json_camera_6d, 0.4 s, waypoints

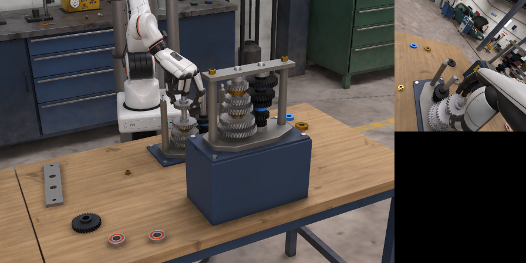R -46 -109 1832, 2 90 43, 91 16 -38, 59, tips 21 24 177, 34 104 178, 9 105 178, -14 61 80, -31 60 72. Base. Camera 1676, -2 -90 -43
{"arm": {"position": [-0.046, -0.109, 1.832], "rotation": [0.413, -0.397, 0.819, 0.910, 0.158, -0.382], "gripper": 0.059, "thumb": [0.021, 0.024, 0.177], "index": [0.034, 0.104, 0.178], "middle": [0.009, 0.105, 0.178], "ring": [-0.014, 0.061, 0.080], "little": [-0.031, 0.060, 0.072]}, "base": [0.000, 0.000, 0.000]}

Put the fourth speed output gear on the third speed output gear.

{"arm": {"position": [-0.046, -0.100, 1.836], "rotation": [0.413, -0.397, 0.820, 0.910, 0.158, -0.382], "gripper": 0.044, "thumb": [0.023, 0.053, 0.171], "index": [0.032, 0.088, 0.175], "middle": [0.009, 0.091, 0.174], "ring": [-0.014, 0.061, 0.079], "little": [-0.030, 0.060, 0.072]}, "base": [0.000, 0.000, 0.000]}
